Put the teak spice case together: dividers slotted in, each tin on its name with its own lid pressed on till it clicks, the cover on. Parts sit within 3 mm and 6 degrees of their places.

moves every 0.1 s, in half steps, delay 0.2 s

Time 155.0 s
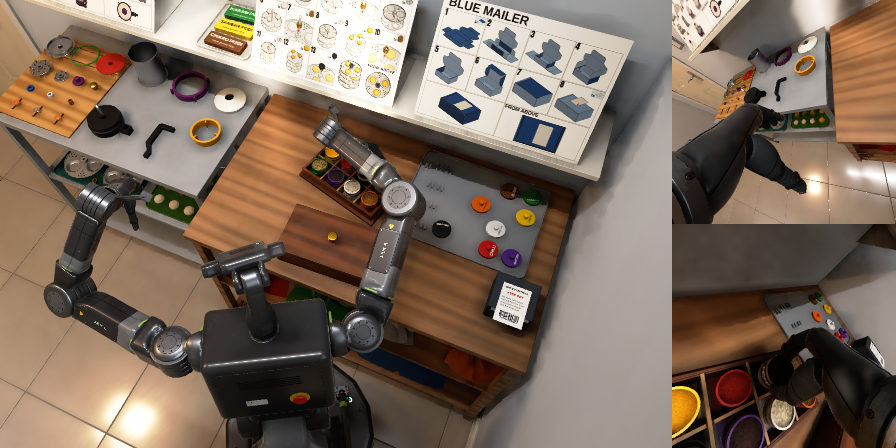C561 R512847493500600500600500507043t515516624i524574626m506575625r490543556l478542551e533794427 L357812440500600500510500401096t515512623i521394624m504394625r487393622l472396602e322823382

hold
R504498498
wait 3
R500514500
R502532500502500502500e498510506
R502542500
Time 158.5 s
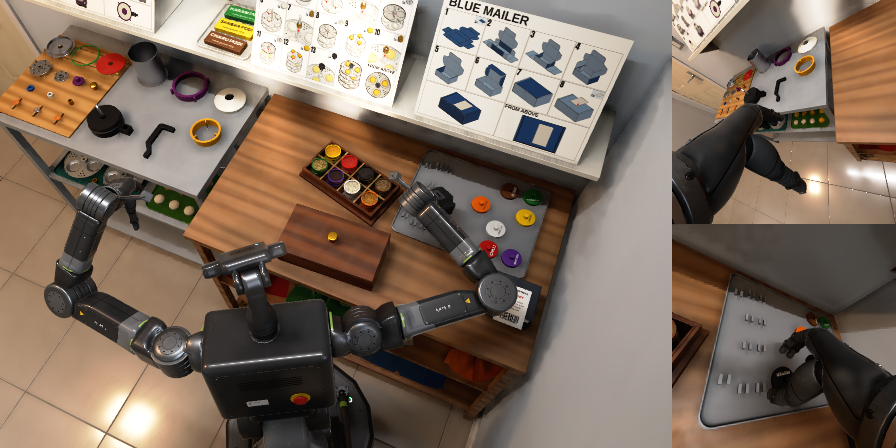C561 R563853452499600500575500567060t515509625i524585626m506584625r490541566l479539559e586822367 L358812440500600500510500401096t515512623i521394624m504394625r487393622l472396602e322823382

R506506492500496500500
hold
hold
hold
hold
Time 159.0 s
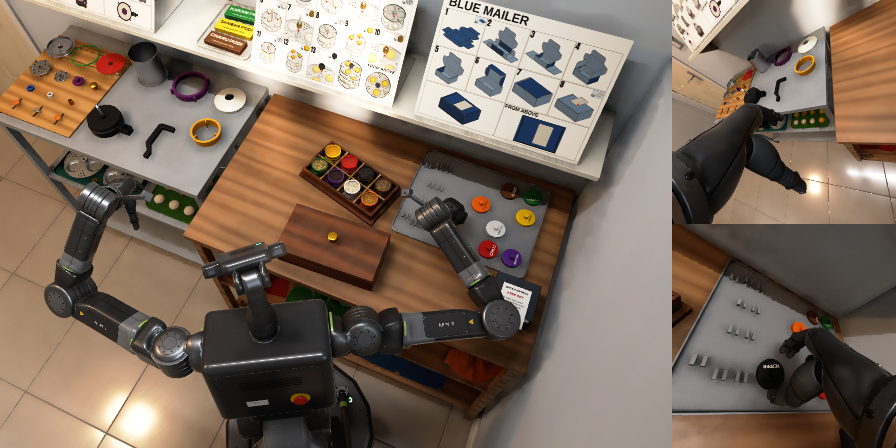C561 R568857449500600500570500572060t515509625i524585626m506584625r490541566l479539559e586826362 L358812440500600500510500401096t515512623i521394624m504394625r487393622l472396602e322823383

hold
R498496498
hold
hold
R498498498
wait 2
R500508498t500505500i500495500m500494500
R500518498t500511500i500490500m500489500
R500524498t500511500i500489500m500488500
R500522498t500511500i500488500m500489500
Rt500508500i500494500m500495500
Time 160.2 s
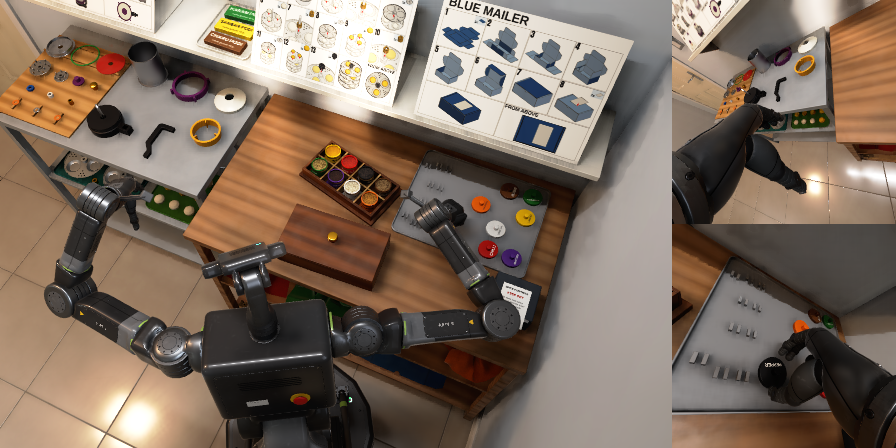C561 R567859448500600500570500571047t515516625i524578626m506577625r490541566l479539559e586827362 L358812440500600500510500401096t515512623i521394624m504394625r487393622l472396602e322823383

R500504498t500503500i500495500m500496500
Rm500499500
Rt500503499i499496499m500496499
Rt500502500i500499500m500499500
Rt500505500i500494500m500495500
hold
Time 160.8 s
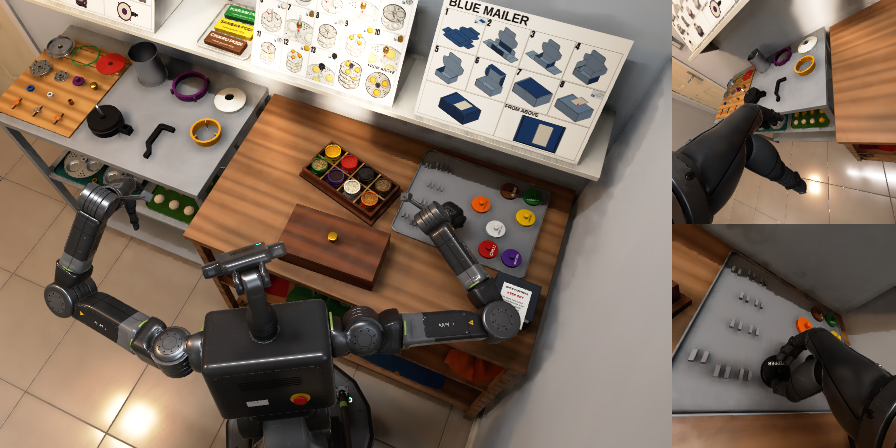C561 R568862448500600500570500571026t515525624i524567625m506567625r490541566l479539559e586827361 L358812440500600500510500401096t515512623i521394624m504394625r487393622l472396602e322823383

Rt500505500i500494500m500495500
Rt500505500i500494500m500495500
Ri500494500m500495500
Rt500505500i500494500m500495500
Rt500505500i500493500m500495500
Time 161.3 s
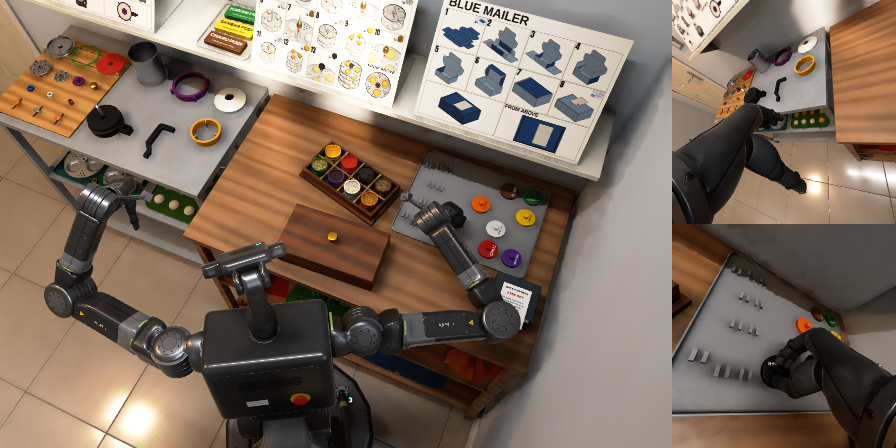C561 R568862449500600500570500571013t515531624i524559626m506561625r490541566l479539559e586827361 L358812440500600500510500401096t515512623i521394624m504394625r487393622l472396602e322823383

Rt500505500i500494500m500495500
Rt500503499i499497499m500499499
Rt501508497i498496498m499497498r500500499l500500499
Rt501514495i498494497m499494497r500500497l501500497
Ri499497497m500495497
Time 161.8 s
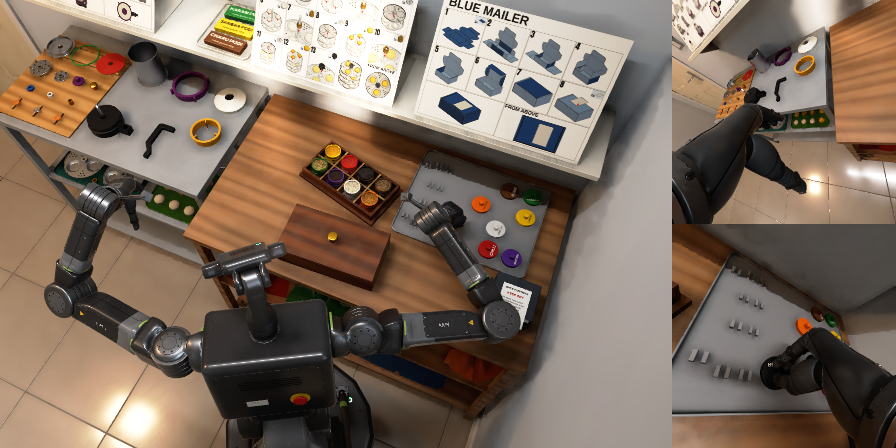C561 R568862449500600500570500571006t515534625i524553626m507557626r490541566l479539559e586827361 L358812440500600500510500401096t515512623i521394624m504394625r487393622l472396602e322823383

Rt502511496i500499498m500496498r500500497
Rr500500497l501501498
Rt502509497i499497498l501501498
Ri498495499r500500497l500500498
Rl500500498
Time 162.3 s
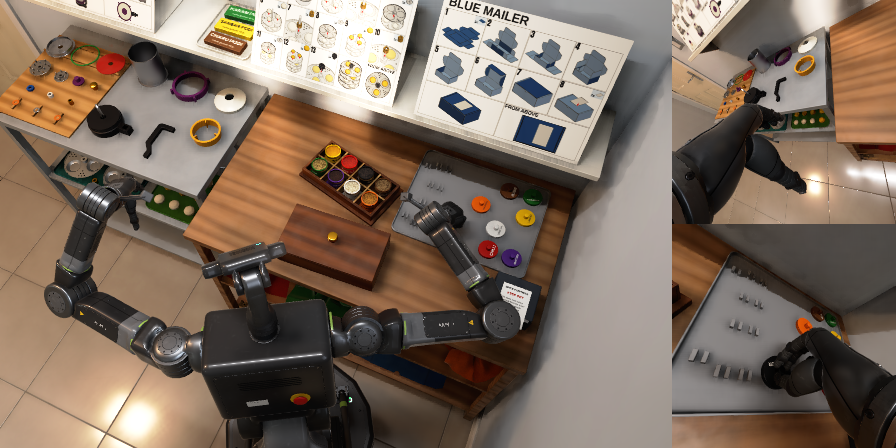C561 R568862449500600500570500571004t515536624i524554625m506557625r490541561l479540555e586827361 L358812440500600500510500401096t515512623i521394624m504394625r487393622l472396602e322823383

R496494500i499495498r500501497l500500498
R488480508
R473464519r500501498l500501498
R449452539498500498500
R426450556496500494500
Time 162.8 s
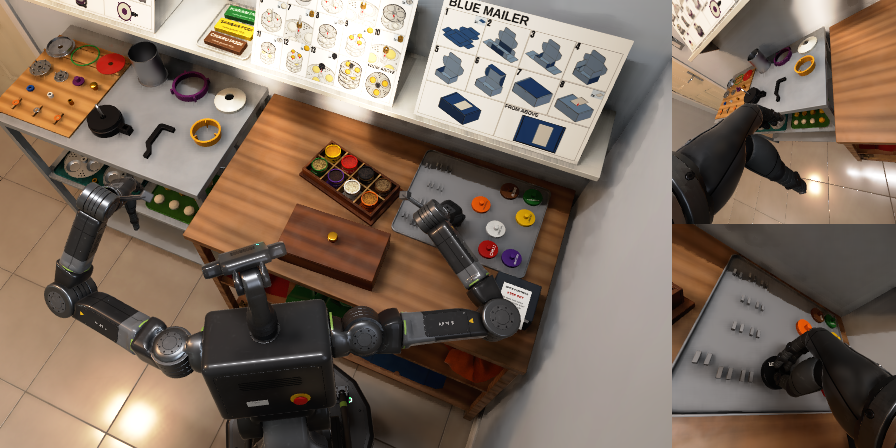C561 R566860450500600500570500571004t515536624i524553625m506557625r490541558l479540553e586826362 L358812440500600500510500401096t515512623i521394624m504394625r487393622l472396602e322823383

R414454566496500492500t501508498r500501499l500501499
R410458569496500492500
R408464569498500494500
R406464571498500494500r500501499e427426604
R408468569498500494500e419434596
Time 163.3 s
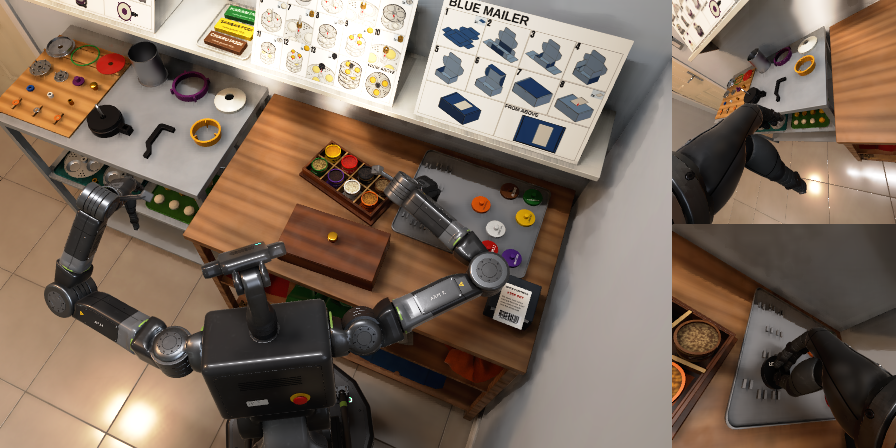C561 R545848467506600497570498571004t515536624i524553625m506557625r490542556l478542551e577804390 L358812440500600500510500401096t515512623i521394624m504394625r487393622l472396602e322823383

R408470571498500494500e411446592
R406474571498500494500e405460587
R406478573498500494500e398468583
R412486568498498494500e398478573
R420494562498498494500t501510497m500494497
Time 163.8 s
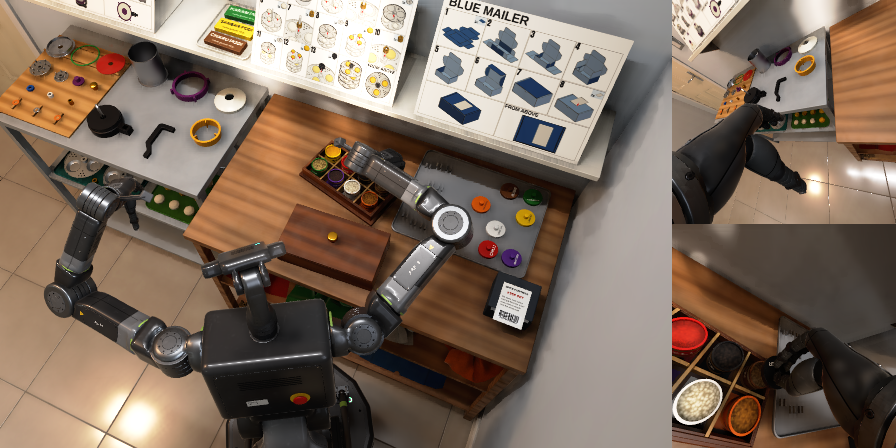C561 R523842485511599494570497571004t515536624i524553625m506557625r490543556l478542551e555791412 L358812440500600500510500401096t515512623i521394624m504394625r487393622l472396602e322823382

R445510542t501511497m500493497
R471520523500500498500t501512496i498495498
R492518506i498494498
Rt501512496m499492496
R502500498
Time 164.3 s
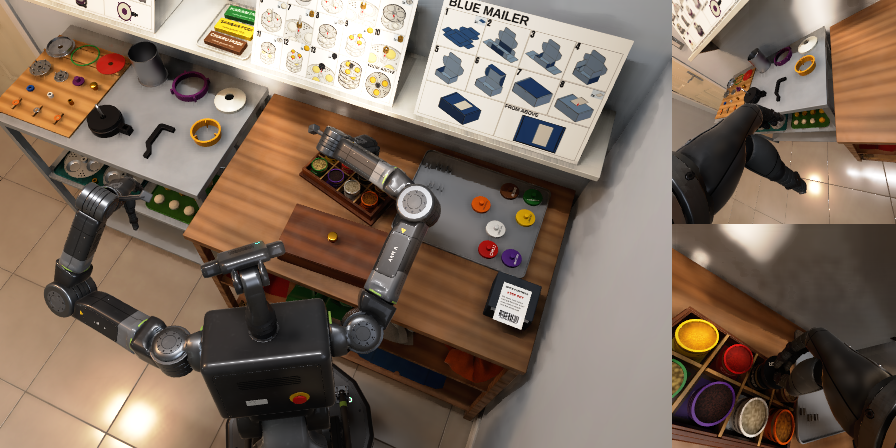C561 R510845495514599492569496572004t515536624i524553625m506557625r490543556l478542551e541791422 L357812440500600500510500401096t515512623i521394624m504394625r487393622l472396602e322823383

hold
Rt500508498i499496499m500494498
hold
hold
R504498498
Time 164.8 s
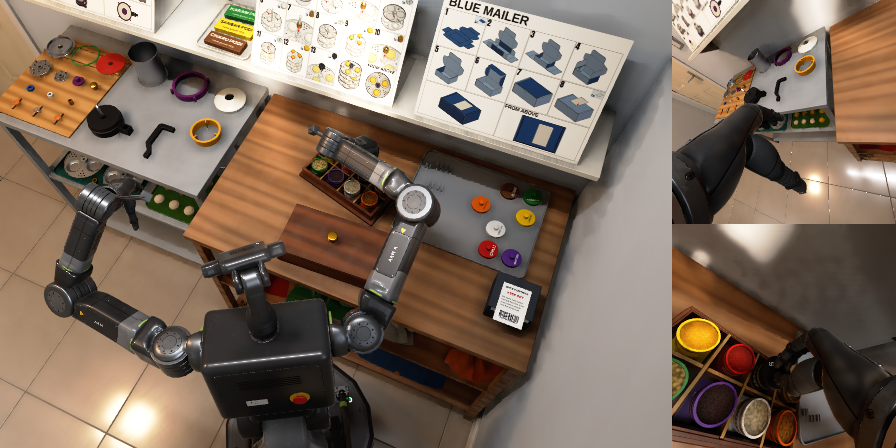C561 R510845495514599492569495572004t515536624i524553626m506557625r490543556l478542551e541791422 L357812440500600500510500401096t515512623i521394624m504394625r487393622l472396602e322823383

hold
hold
hold
R504504498
R508512498
R508514498
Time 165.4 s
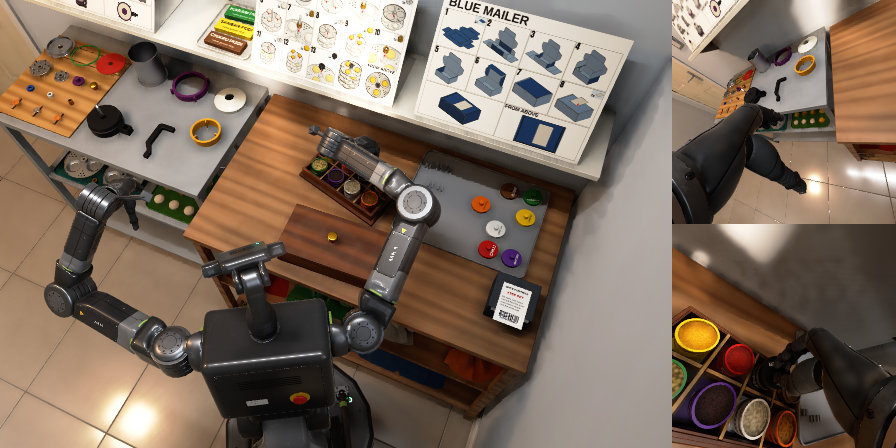C561 R511845495514599493569495572004t515535624i524553626m506557625r490543556l478542551e541792422 L357812440500600500510500401096t515512623i521394624m504394625r487393622l472396602e322823383

R504512498
R504506496
R506502494
R506498492
R506498492500500502500
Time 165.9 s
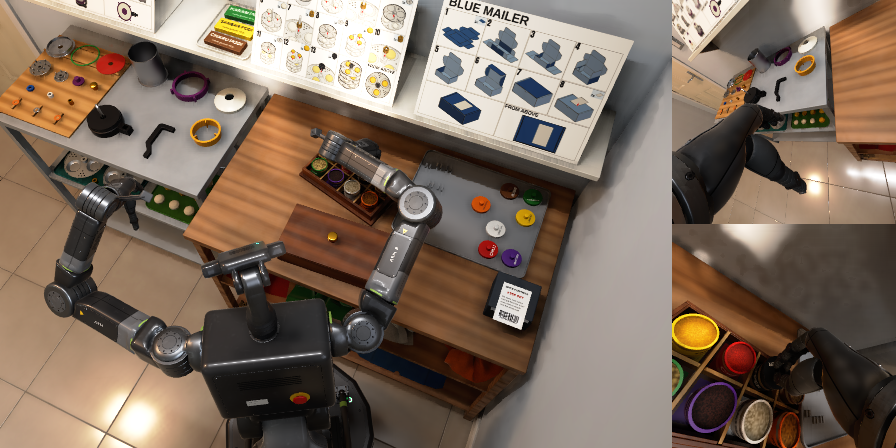C561 R512848495514599492569496572004t515535624i524553626m506557625r490543556l478542551e543793422 L357812440500600500510500401096t515512623i521394624m504394625r487393622l472396602e322823383

R506500492504500506500
R506504494510500510500
R506504494512500512500
R504504494512500512500
R502504498508500510500
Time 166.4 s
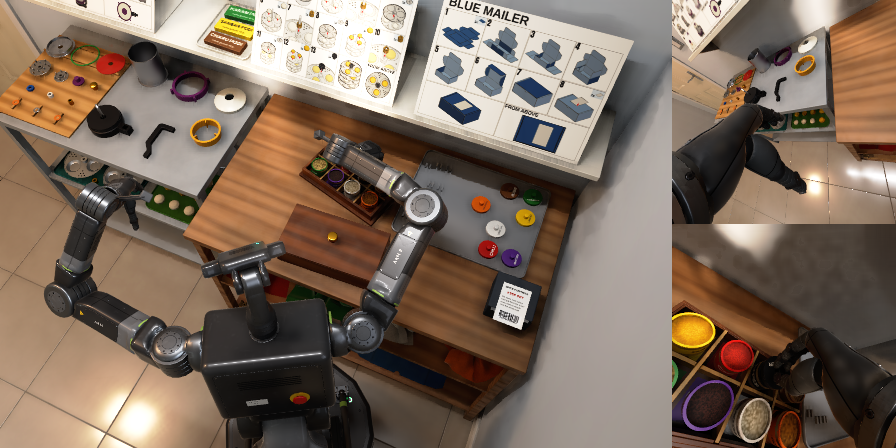C561 R513849494510599496570496572004t515535624i524553626m506557625r490543556l478542551e546794421 L357812440500600500510500401096t515512623i521394624m504394625r487393622l472396602e322823383

R500506500506500506500
R500510500t501511496i499496498m500493496
R500512500t501512496i499495498m500492496
R500514500t502513496
hold
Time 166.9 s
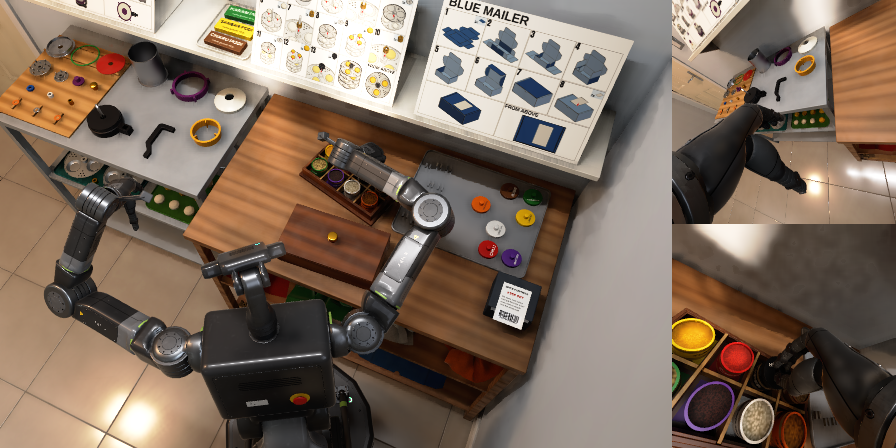C561 R513849494504600502570496571004t514536624i524553625m506557625r490543556l478542551e550795418 L357812440500600500510500401096t515512623i521394624m504394625r487393622l472396602e322823383

R498506498
R498500498e494494502
R498498498e494490500
R498496498
R498498496
R500502496
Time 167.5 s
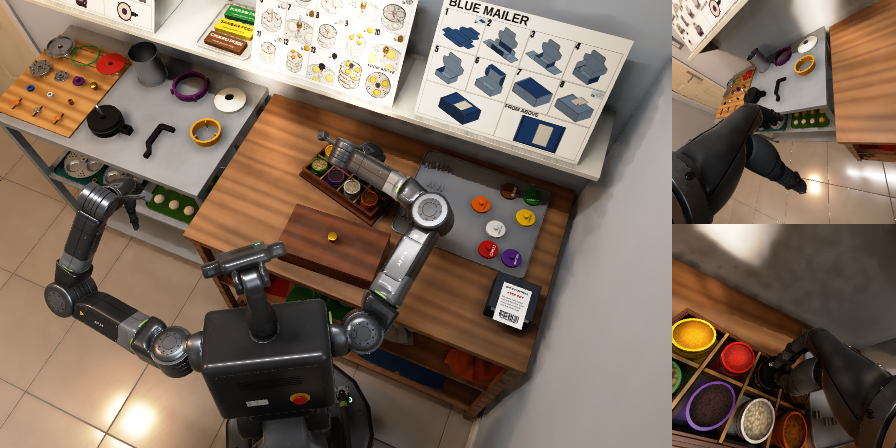C561 R513849494504600502570496571003t515536624i524553625m506557625r490543556l478542551e549794418 L358813440500600500510500401096t515512623i521394624m504394625r487393622l472396602e322823383

R500504498
R502506498
hold
hold
R502500498
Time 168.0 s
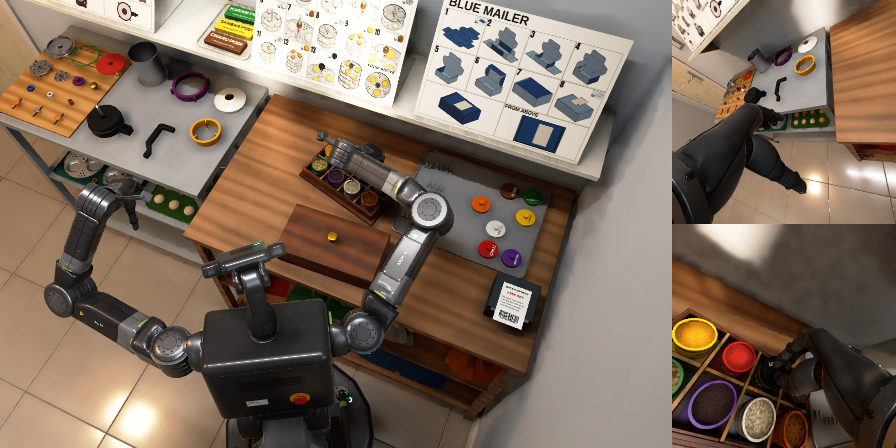C561 R512849494504600502570496572003t515537624i524553625m506557625r490543556l478542551e549794418 L357812440500600500510500401096t515512623i521394624m504394625r487393622l472396602e322823383

R502496498
R500492500496500496500
R498492502494500494500
R496492504492500492500
R498492504492502492500
R496492504492502492500
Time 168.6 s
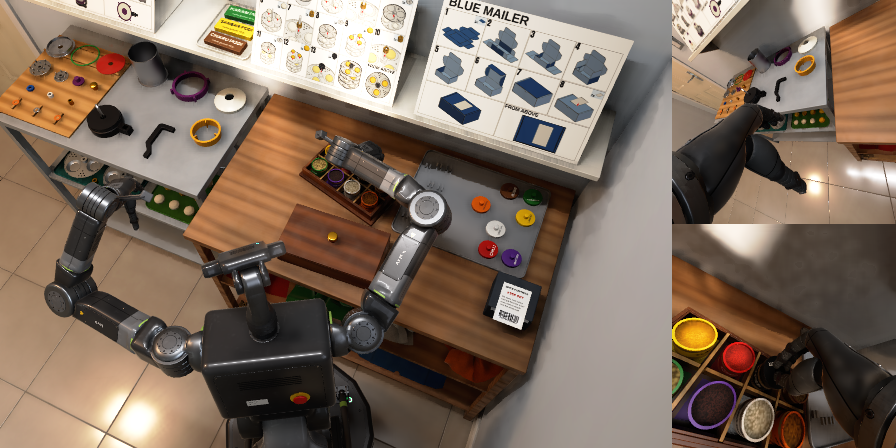C561 R512848494507600499570496572003t515536624i524553625m506557625r490543556l478542551e548793419 L358812440500600500510500401096t515512623i521394624m504394625r487393622l472396602e322823383

R498490504492500492500
R498486504492500492500
R500482502
R500486500498500498500
hold
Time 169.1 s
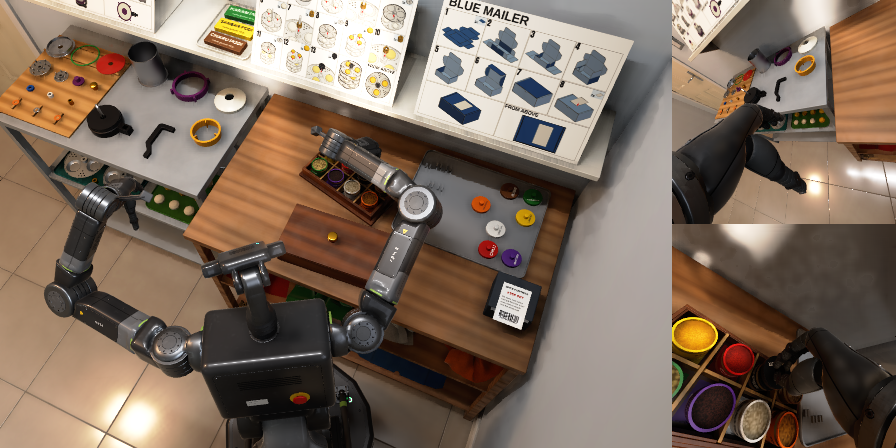C561 R512846495514599492570496571003t515536624i524553625m506557625r490543556l478542551e542792422 L357812440500600500510500401096t515512623i521394624m504394625r487393622l472396602e322823383

hold
hold
R498504498t501512496i498495498m499491495
R498510496
R498514496
R502512498
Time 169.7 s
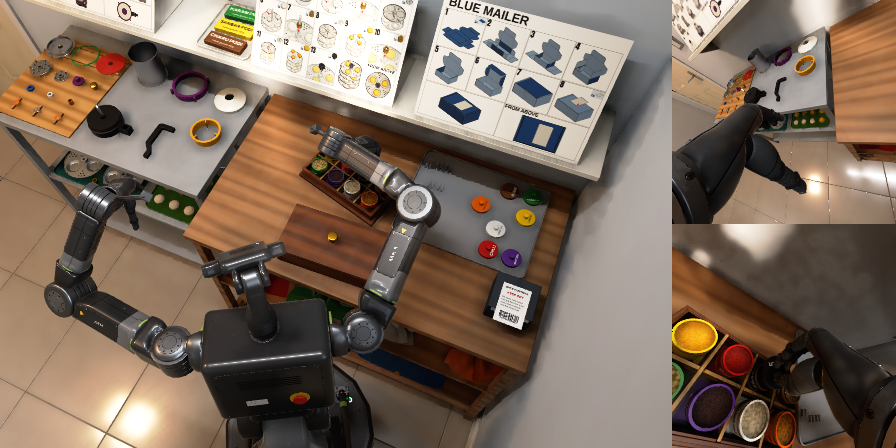C561 R511846495514599492570496572003t515536624i524553625m506557625r490543556l478542551e541792422 L357812440500600500510500401096t515512623i521394624m504394625r487393622l472396602e322823383

R504508496
R506502494
R506500492
R506498492502498500500
R506500492506498504500
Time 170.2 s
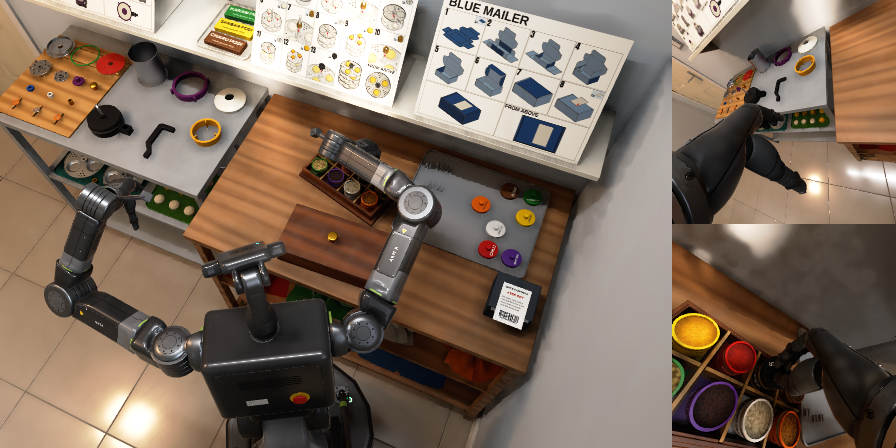C561 R512848494514599492570496571003t515536624i524553625m506557625r490543556l478542551e542793422 L358812440500600500510500401096t515512623i521394624m504394625r487393622l472396602e322823383

R506502494510500510500
R506504494512502514500
R506506494512500514500
R504504496510500510500
R500504500
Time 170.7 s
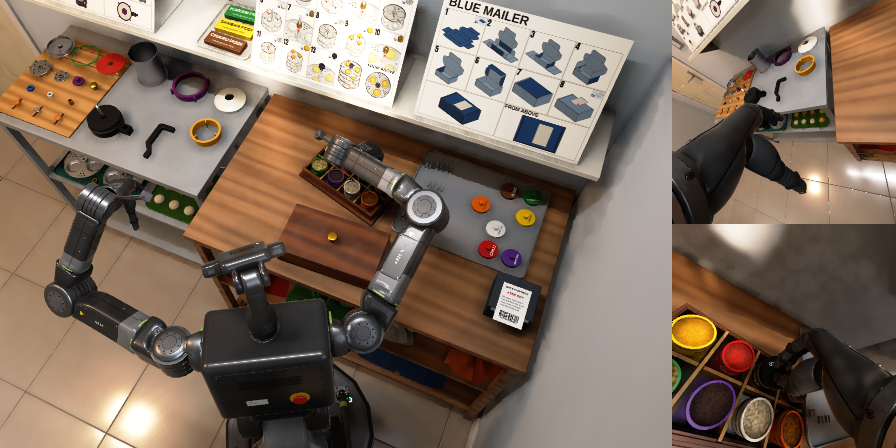C561 R513849494507600498570496571003t515536624i524553625m506557625r490543556l478542551e547794420 L358812440500600500510500401096t515512623i521394624m504394625r487393622l472396602e322823383

R498508500
R498512500
R500514500
Re496498502
R500506498
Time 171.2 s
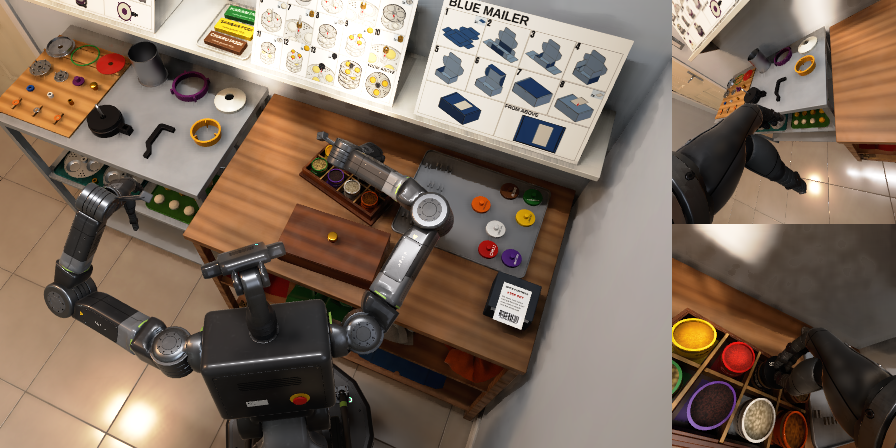C561 R513849494504600502570496571003t515537624i524553625m505557625r490543556l478542551e550795419 L357812440500600500510500401096t515512623i521394624m504394625r487393622l472396602e322823383

R498498496
R498496496
hold
R500498498
R502500498
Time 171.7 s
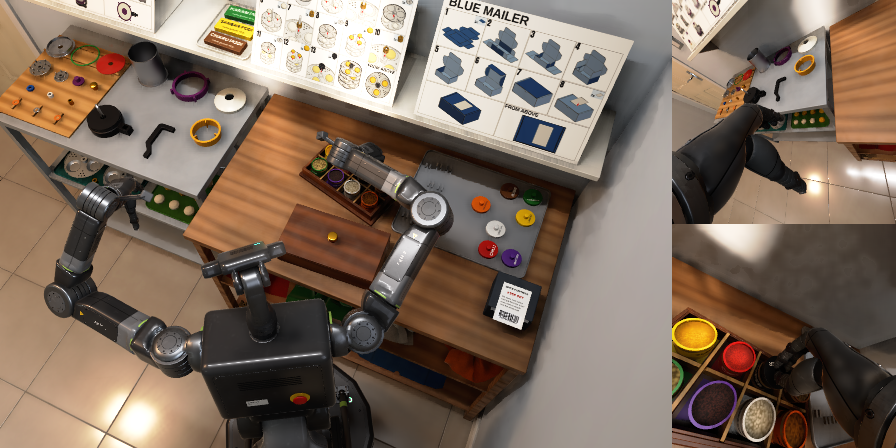C561 R512849494504600501570496571003t515537624i524553625m505557625r490543556l478542551e549794419 L358813440500600500510500401096t515512623i521394624m504394625r487393622l472396602e322823382

R502504498
hold
hold
R502498498
R500494498
R500492500498500498500
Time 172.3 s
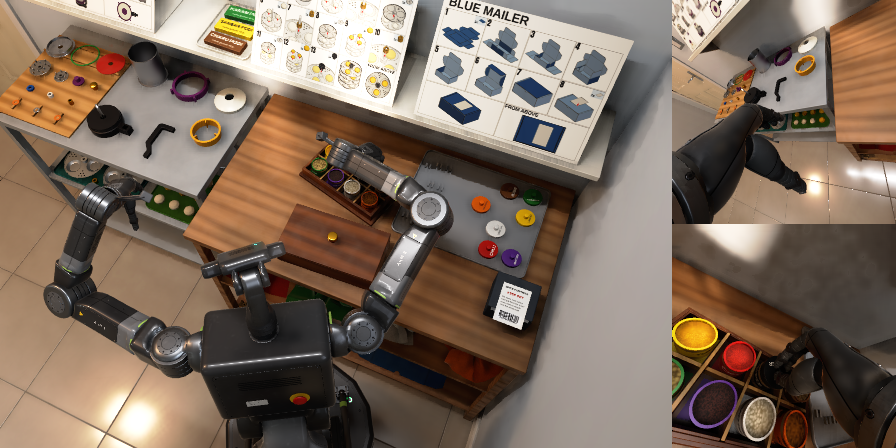C561 R512849493504600502570496571003t515537624i524553625m505557625r490543556l478542551e549794419 L357812440500600500510500401096t515512623i521394624m504394625r487393622l472396602e322823382

R498490502496500494500
R496490504492500492500
R496492504492500492500t500511496
R496494504492500492500
R498492504492500492500
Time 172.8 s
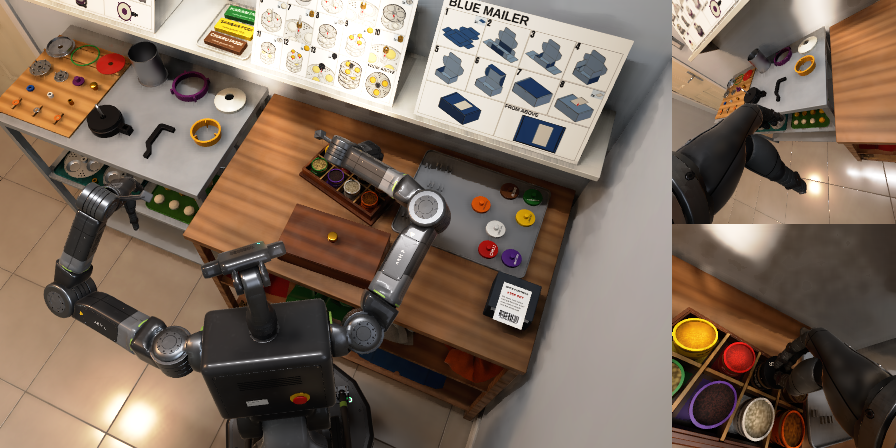C561 R512848494508600498570496571003t515537624i524553625m505557625r490543556l478542551e546793420 L358812440500600500510500401096t515512623i521394624m504394625r487393622l472396602e322823382

R498486504494500494500
R498480502496500496500
hold
R500492498
hold
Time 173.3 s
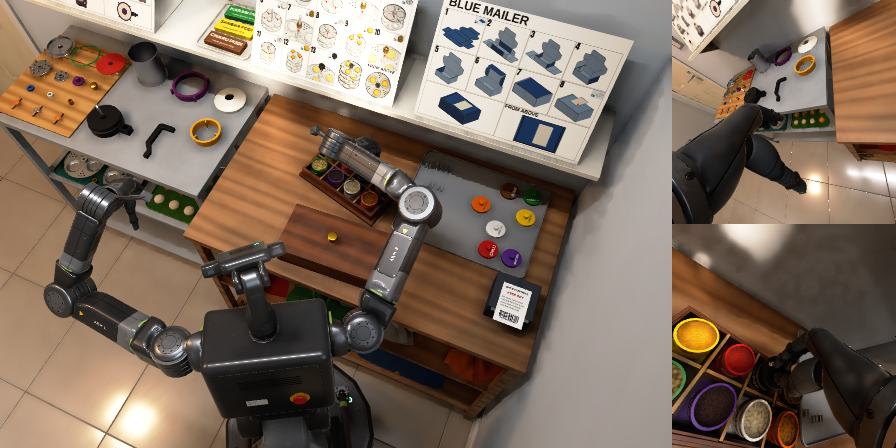C561 R511845495513599493570496572003t515536624i524553625m505557625r490543556l478542551e542792422 L358812440500600500510500401096t515512623i521394624m504394625r487393622l472396602e322823382

R502498498500500500500
hold
R502502498
R502510500
R502516500500500498500
R502516500
R502510496
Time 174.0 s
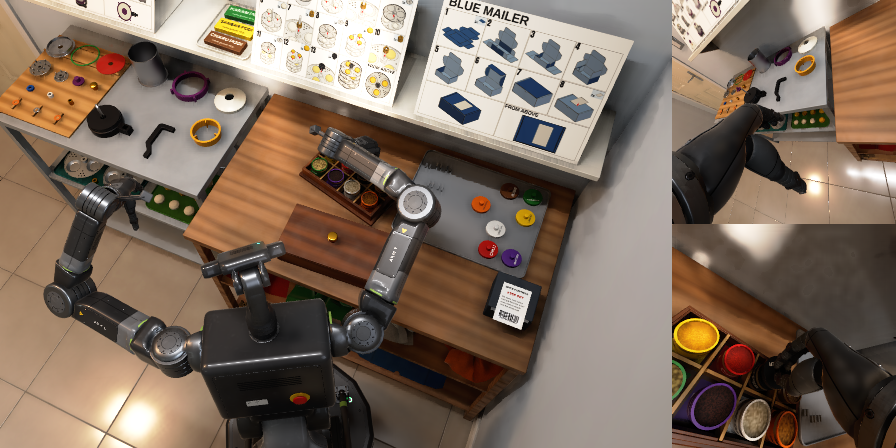C561 R511847495514599492570496572003t515536624i524553625m505557625r490543556l478542551e541792423 L357812440500600500510500401096t515512623i521394624m504394625r487393622l472396602e322823382

R504504494
R506500492
R508498492
R508500492502500504500
R506502494506500508500
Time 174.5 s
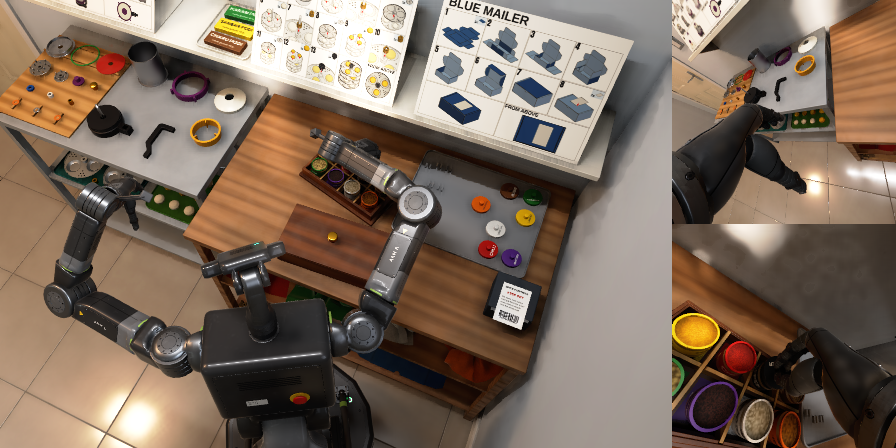C561 R512848494514599492570495572003t515536624i524553625m505557625r490543556l478542551e543793422 L358812440500600500510500401096t515512623i521394624m504394625r487393622l472396602e322823382

R506502494510500512500e522500487
R504504494512500512500
R502504496512500510500
R500504498508500508500
R500508500
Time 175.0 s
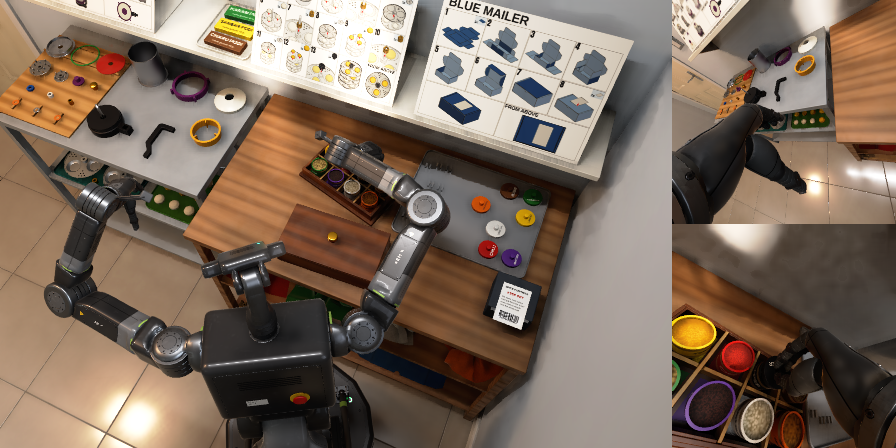C561 R513849494506600500570496571003t514536624i524553625m505557625r490543556l478542551e548794419 L358812440500600500510500401096t515512623i521394624m504394625r487393622l472396602e322823383

R500512500
R500516498
R500518498
R500512498m500492497
R500502498
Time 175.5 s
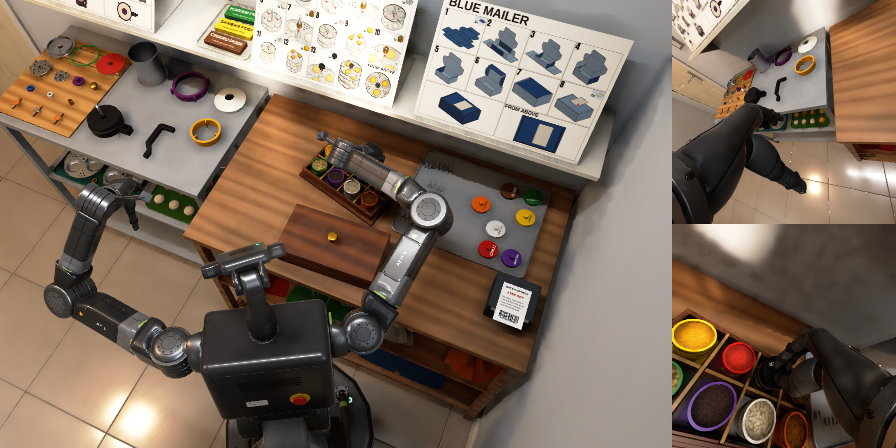C561 R513849494504600502570496571003t514537623i524553625m505557625r490543556l478542551e549794419 L357812440500600500510500401096t515512623i521394624m504394625r487393622l472396602e322823383

R500498496
R500496496m500490496
hold
R500500496
R500502498
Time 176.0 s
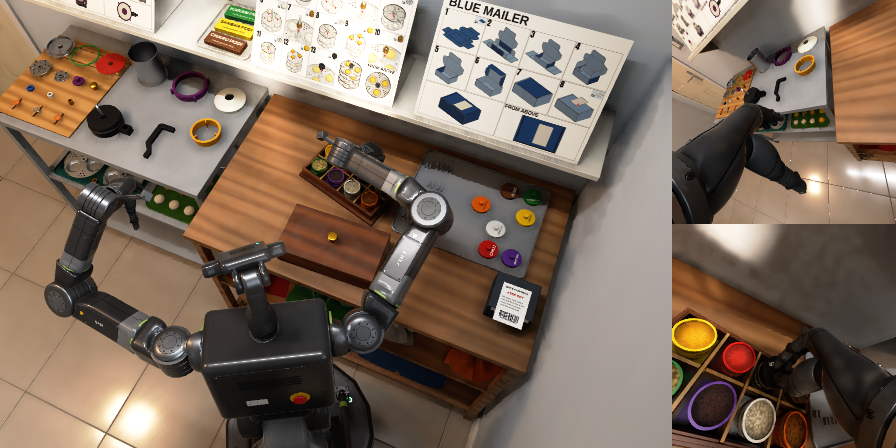C561 R512849494504600501570496571003t514536624i524553625m506557625r490543556l478542551e549794419 L358812440500600500510500401096t515512623i521394624m504394625r487393622l472396602e322823383

R500504498
R500506498
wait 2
R502500498
R500494500
R500492502498500498500
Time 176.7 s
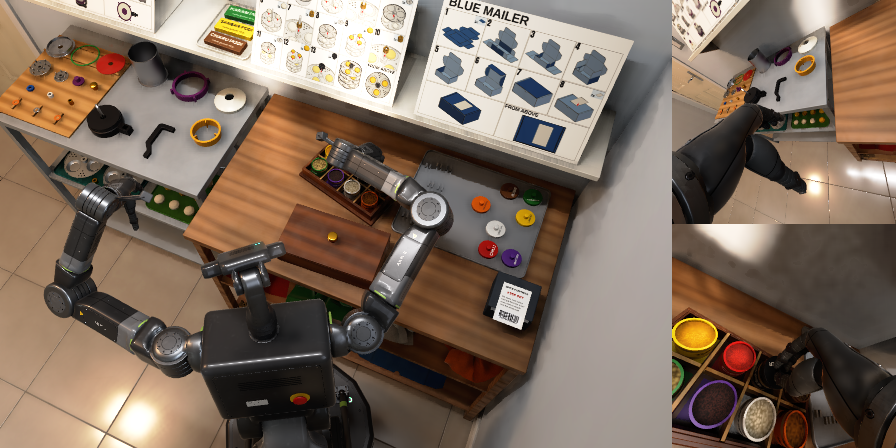C561 R512849493504600502570496571003t514536624i524553625m506557625r490543556l478542551e549794419 L357812440500600500510500401096t515512623i521394624m504394625r487393622l472396602e322823383

R496490502496500494500
R496492502492500492500
R496492504492500492500
R496494506492500492500
R496490504492500492500
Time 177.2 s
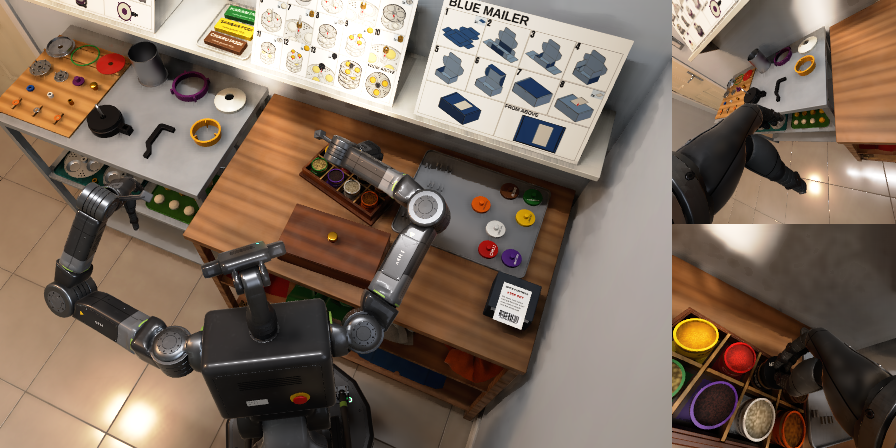C561 R512848494508600498570496571003t515536624i524553625m506557625r490543556l478542551e545793421 L358812440500600500510500401096t515512623i521394624m504394625r487393622l472396602e322823383

R498486504492500492500
R498480502
hold
R500492498500500500500
R502498498
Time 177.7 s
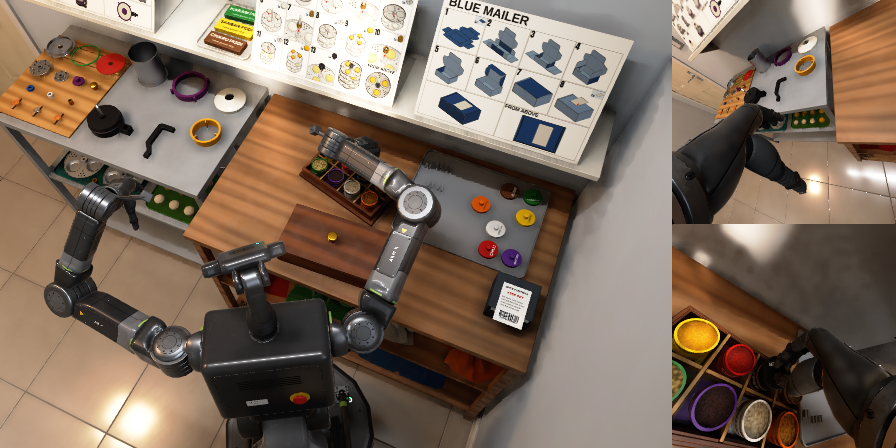C561 R511845495514599492570496572003t515536624i524553625m506557625r490543556l478542551e541792422 L357812440500600500510500401096t515512623i521394624m504394625r487393622l472396602e322823383

hold
hold
R502506498
R502514498
R500516498
R502512498e494500504
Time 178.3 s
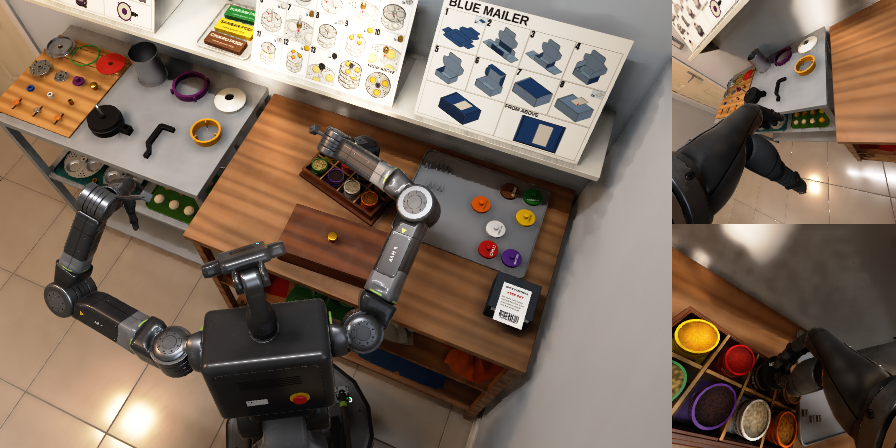C561 R511846495514599492570496572003t515536624i524553625m506557625r490543556l478542551e541792423 L357812440500600500510500401096t515512623i521394624m504394625r487393622l472396602e322823382

R504506494
R506500492
R506498492
R508500492
R506502492504500504500
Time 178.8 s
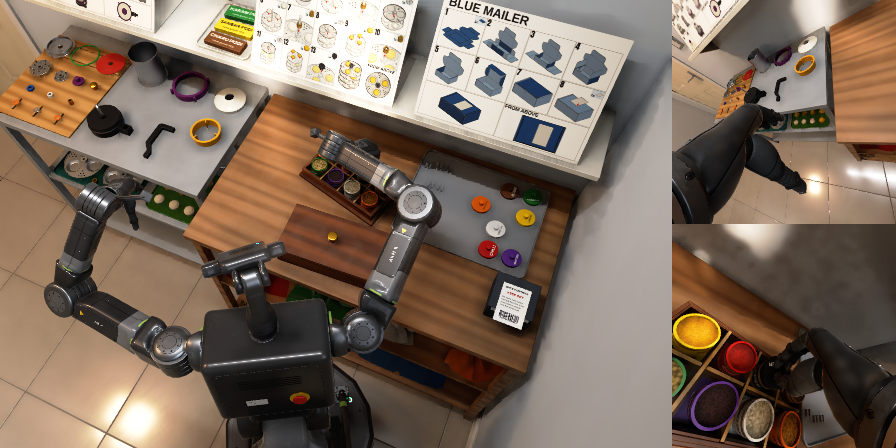C561 R512848495514599492570496572003t515536624i524553625m506557625r490543556l478542551e542792422 L357812440500600500510500401096t515512623i521394624m504394625r487393622l472396602e322823383

R506504494510500510500
R504504494514500512500
R506504496512500512500
R502504498508500510500
R500506500504500506500
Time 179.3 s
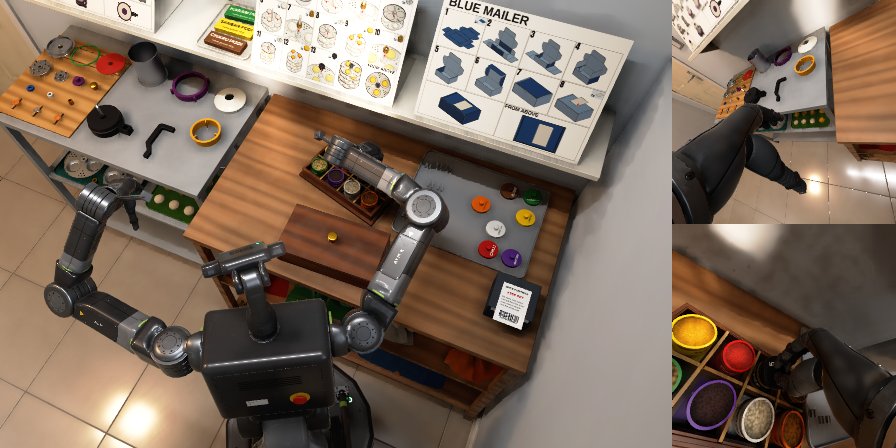C561 R512849494508600499570495571003t514536624i524552625m506557625r490543556l478542551e546793420 L358812440500600500510500401096t515512623i521394624m504394625r487393622l472396602e322823383

R498512500502500502500
R500516500
R500520498
R500518498
R500510498
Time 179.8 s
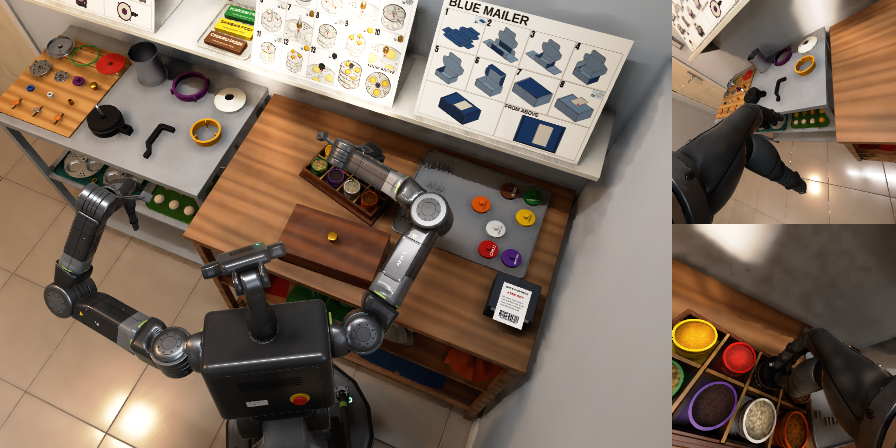C561 R512849494504600502570496571003t514536624i524552625m506557625r490543556l478542551e549794419 L357812440500600500510500401096t515512623i521394624m504394625r487393622l472396602e322823383

R502500496t503512496i499494498m500493497
R502496496
hold
R500498496
R500502496
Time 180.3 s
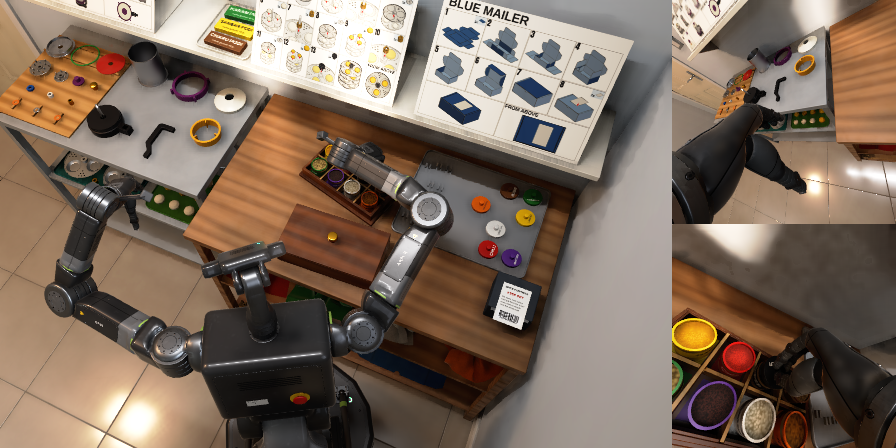C561 R512849494504600501570496571003t515536624i524552625m506557625r490543556l478542551e549794419 L358813440500600500510500401096t515512623i521394624m504394625r487393622l472396602e322823383

R500504498
R500506498
Rt500512496
hold
hold
R502500498
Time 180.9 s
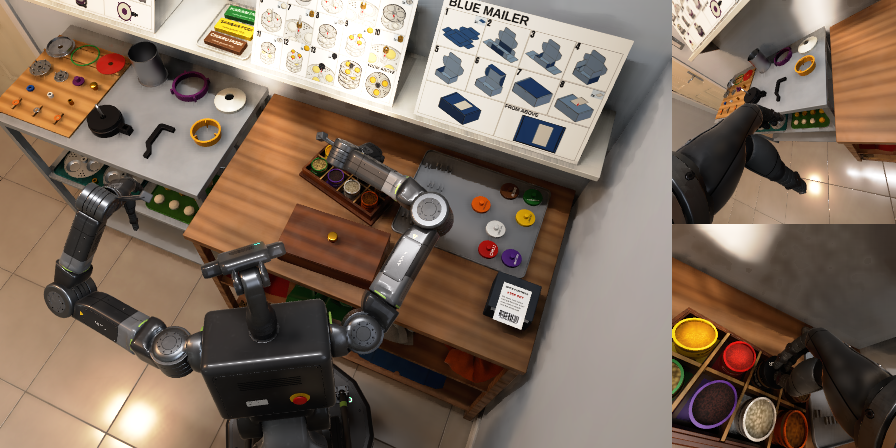C561 R512849493504600502570496571003t515537623i524552625m506557625r490543556l478542551e549795419 L357812440500600500510500401096t515512623i521394624m504394625r487393622l472396602e322823383

R502494498
R500492500498500498500
R496492502494500494500
R494492504492500492500
R494492506492500490500
R494492506492500492500
